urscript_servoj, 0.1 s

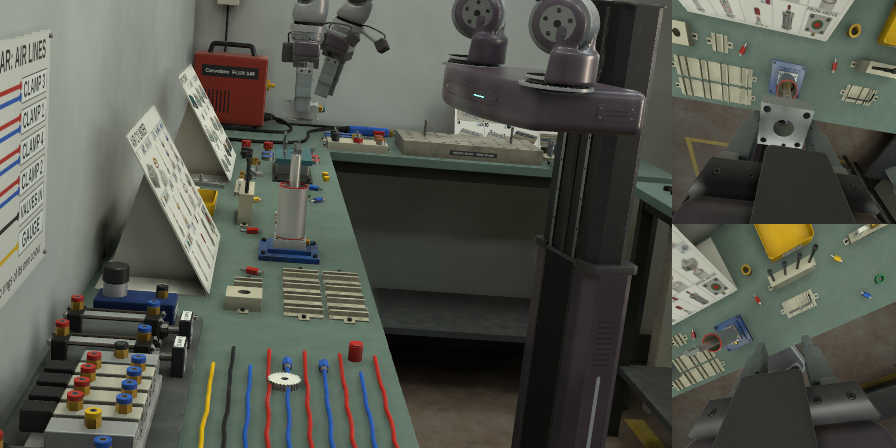R joints 26 -2 38 122 -2 6 2, 335 -330 313, 23 -11 -97, -45 -89 0, 50. L joints -40 40 20 71 0 50 28, 433 -125 304, 0 0 -100, -21 -98 0, 64. Torso joints 931. Base. Camera 924 1853 543, -27 -93 -22, -96 26 9
servoj([0.4600, -0.0287, 0.6701, 2.1276, -0.0361, 0.1111, 0.0391]) # right
rq_move(120) # right
servoj([-0.6922, 0.6923, 0.3490, 1.2323, 0.0001, 0.8681, 0.4820]) # left
rq_move(82) # left
set_torso([0.931])
set_base([0.000, 0.000, 0.0000])

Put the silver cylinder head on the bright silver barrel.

servoj([0.4505, -0.0362, 0.6760, 2.1270, -0.0764, 0.1129, 0.0877]) # right
servoj([-0.6870, 0.6855, 0.3516, 1.2391, 0.0033, 0.8642, 0.4744]) # left
rq_move(110) # left
set_base([-0.005, -0.014, -0.0001])
